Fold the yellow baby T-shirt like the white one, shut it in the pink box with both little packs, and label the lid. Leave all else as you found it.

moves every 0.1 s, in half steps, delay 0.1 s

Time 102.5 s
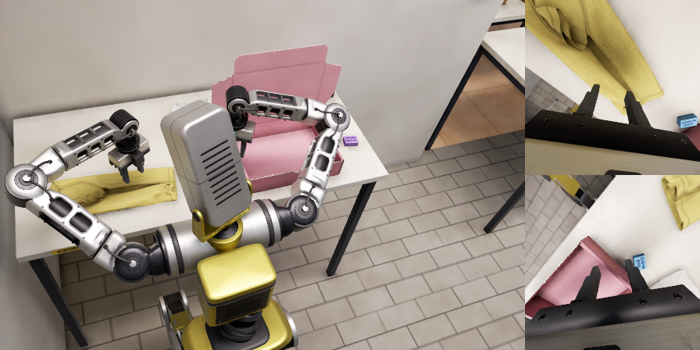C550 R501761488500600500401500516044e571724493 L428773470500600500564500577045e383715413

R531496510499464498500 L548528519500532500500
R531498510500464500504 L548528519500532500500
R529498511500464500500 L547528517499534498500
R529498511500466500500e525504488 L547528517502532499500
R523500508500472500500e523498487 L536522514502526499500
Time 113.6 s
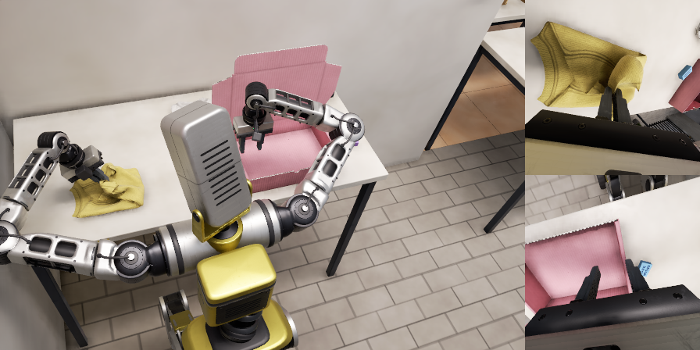C550 R514760493500600500406500467045e582728489 L405778466545588515581453534005e370738387

L481518495503500489500
L484518495503500489500
L488512495502500492500
L493508495502500496500
hold
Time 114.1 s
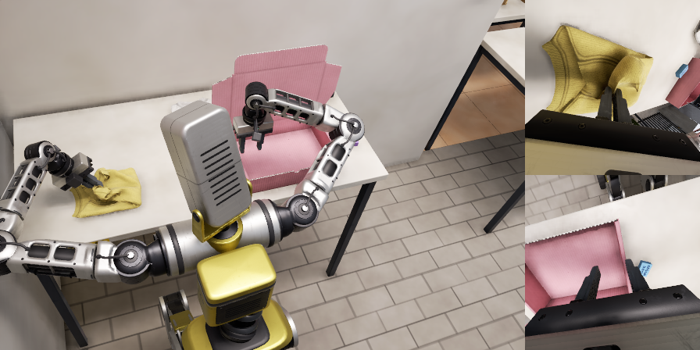C550 R514760493500600500406500467045e582728489 L401782464552583518577445532005e370742383

hold
hold
L493504499501500497500
L485508494
L482510492500500496500
L483508494502500495500
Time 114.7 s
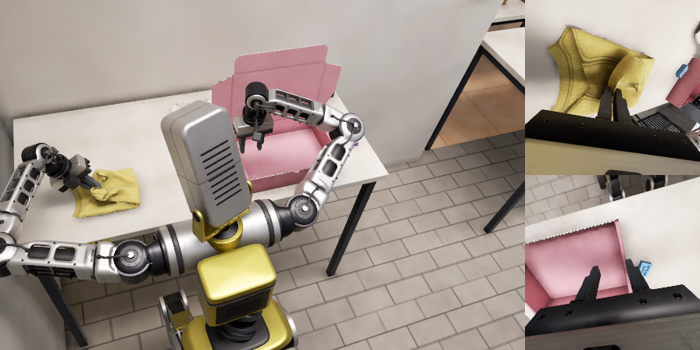C550 R514760493500600500406500467045e582728489 L399783464553583519576444532005e370743381

L481508495
L483510494
L490506494
L496502498
hold
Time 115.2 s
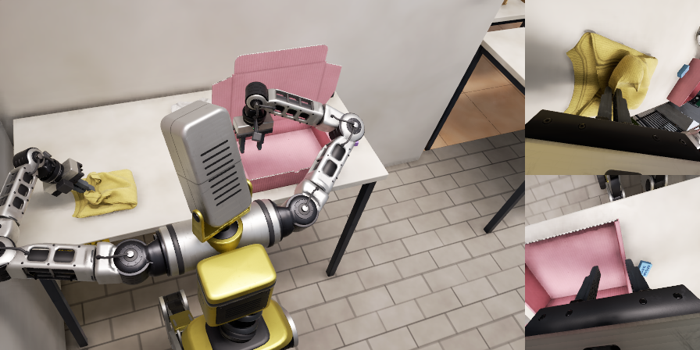C550 R514760493500600500406500467045e582728489 L395785462555581519575442531005e370744380

hold
L500500500501500497500
L498500501502500499517
L497498502500500500500
Le501490502
hold
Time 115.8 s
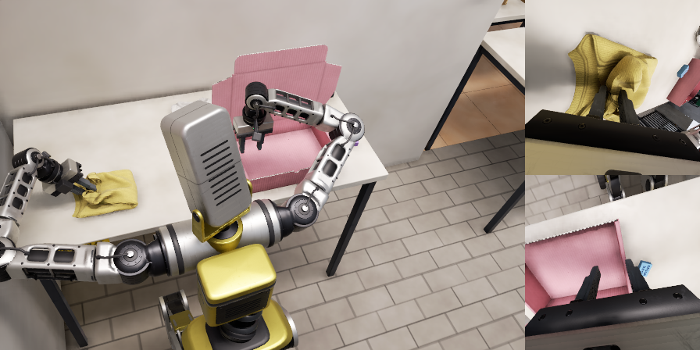C550 R514760493500600500406500467045e582728489 L394785462555581519575441531022e370743380

hold
hold
L500500500
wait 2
L491496496498500505505
L484492493495500512504
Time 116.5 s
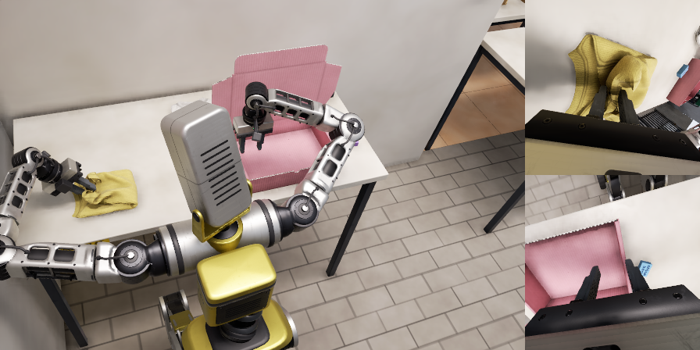C550 R514760493500600500406500467045e582728489 L394785462555581519575442531024e370743380

L477488492494500517500
L474488491492500523500
L474484491491500526500
L480482493491500526500
L480482493491500526504
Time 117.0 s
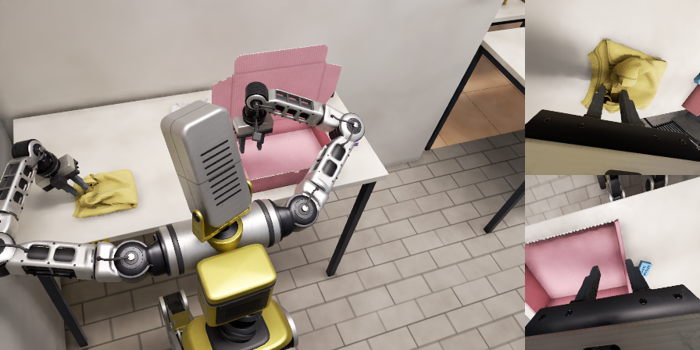C550 R514760493500600500406500467045e582728489 L388781460539591513584459534026e370741381

L482482492490500526506
L485480494490500524500
L489474497492500523503
L494472497491500521500
L496472498493500520500
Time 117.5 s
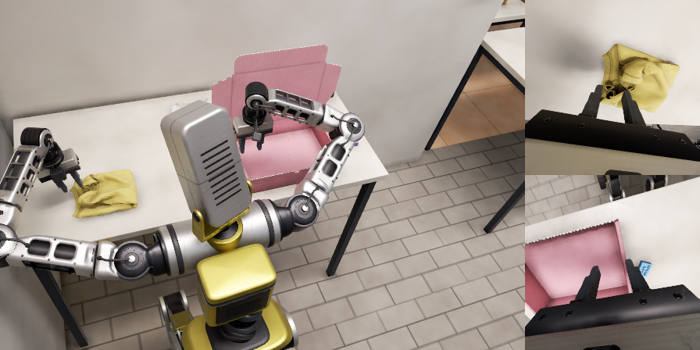C550 R514760493500600500406500467045e582728489 L384776458517598506591482537035e370737384

L497478499495500516500
L498484501497500511500
L498492501
L500498500498500501504
hold
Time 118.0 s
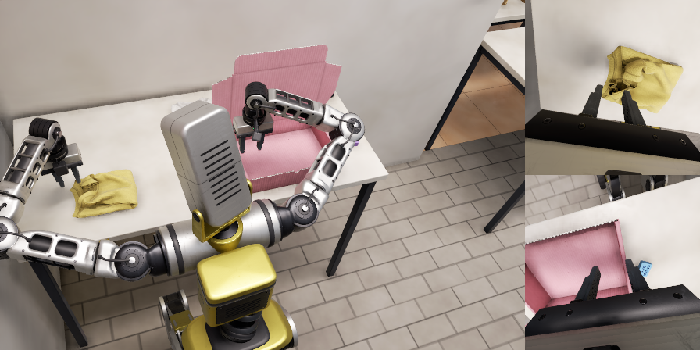C550 R514760493500600500406500467045e582728489 L383771458507600503592493538035e371733387

L500500500
L500500500500500500497
hold
hold
hold
L506502506497500506500
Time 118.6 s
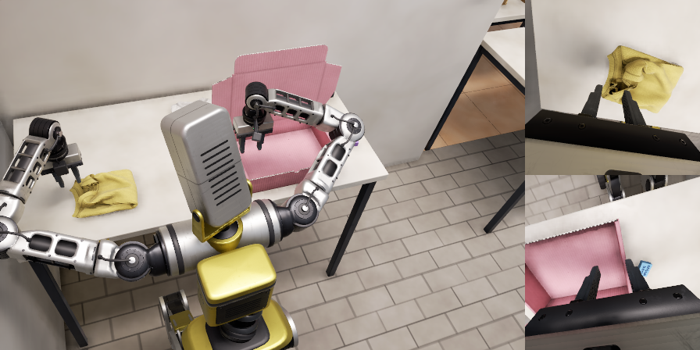C550 R514760493500600500406500467045e582728489 L383771458506600502592493538036e371733387

L513506511494500515500
L522508515494500522500
L529508518491500526500e511474544
L532506521489500529500
L532506523490500531500
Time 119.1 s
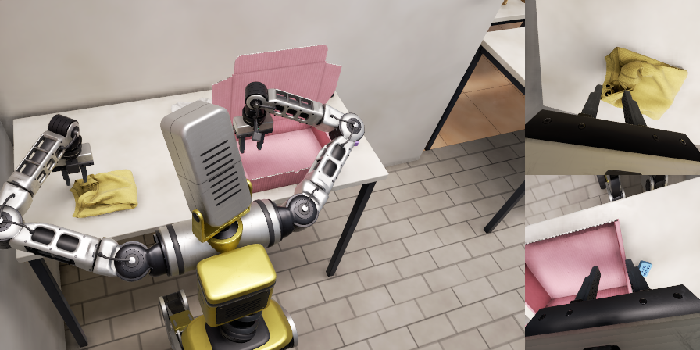C550 R514760493500600500406500467045e582728489 L388773461492600497592508538036e372730394

L531508522491500528500
L530508520491500528500e530468561
L529516518491500528500e535462558
L524524514490500526500e536466555
L515534510490500524500e533476550
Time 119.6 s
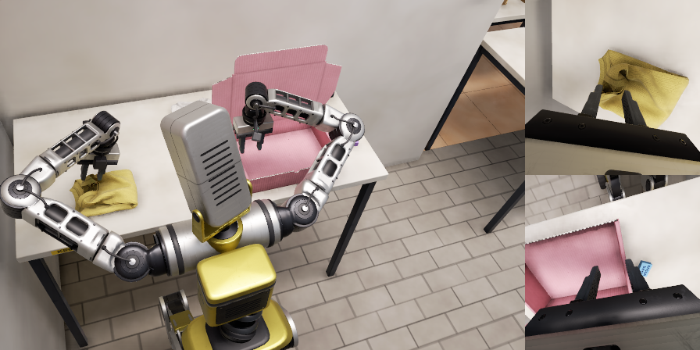C550 R514760493500600500406500467045e582728489 L396775467465593488586537536036e380722411

L507538508493502520500e526490543
L499534503494502515500e515502526
L494526497498500508500
hold
L497504499
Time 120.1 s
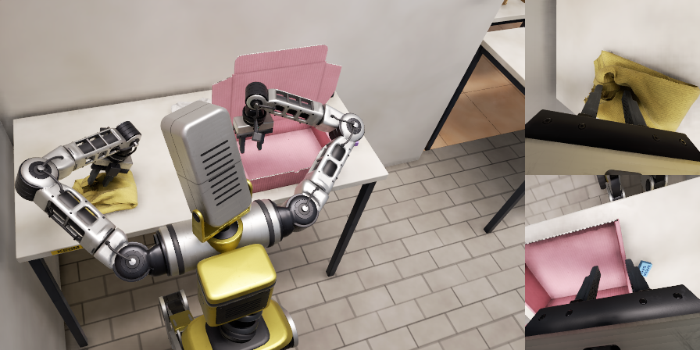C550 R514760493500600500406500467045e582728489 L397784468450585483578553532036e385719420

hold
hold
L494500497
L487500493
L480500493
L475500493
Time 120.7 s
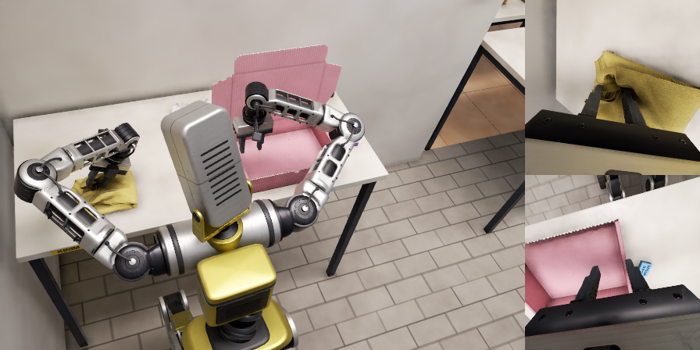C550 R514760493500600500406500467045e582728489 L396784467450585483578553533036e384720419

L473496492
L471492493
L473488492
L473488492
L474492491501500497500
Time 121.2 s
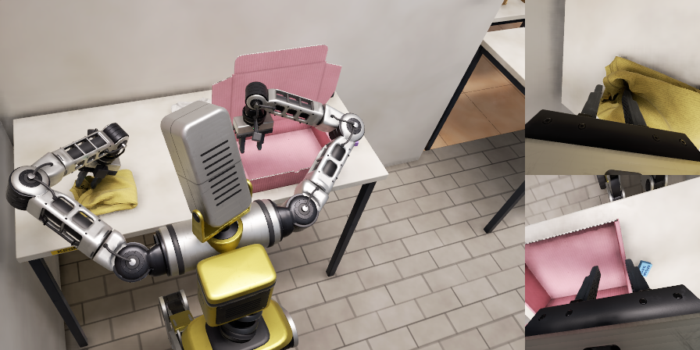C550 R514760493500600500406500467045e582728489 L389783466450585483579553533036e381721414

L474496491
L480498493501500497500
L486498496501500497500
L492500498
hold
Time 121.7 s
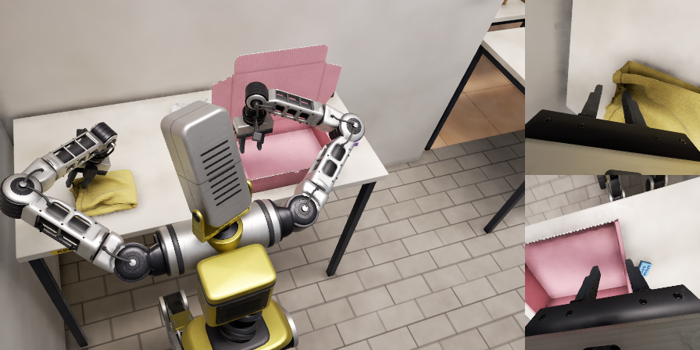C550 R514760493500600500406500467045e582728489 L383782464452586483580550533036e379721408

hold
hold
hold
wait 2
L500508500502500495500
L500514500503500489500
